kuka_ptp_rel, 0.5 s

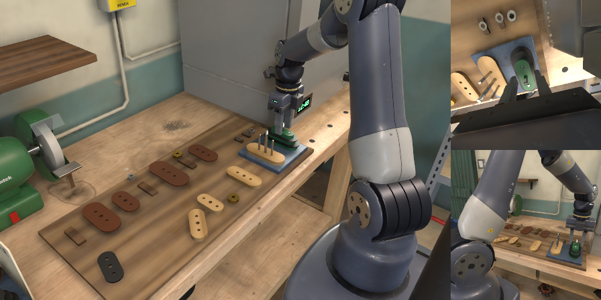R joints 34 34 87 0 59 -34, 436 -250 964, 0 0 -100, 0 -100 0, 37. Torso joints 516. Base. Camera -35 562 1536, 53 -62 -58, -76 -65 0

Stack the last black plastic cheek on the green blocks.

PTP_REL {A1 -5.84, A2 -8.14, A3 1.35, A4 -0.05, A5 6.67, A6 7.06}
GRIP(50.3)
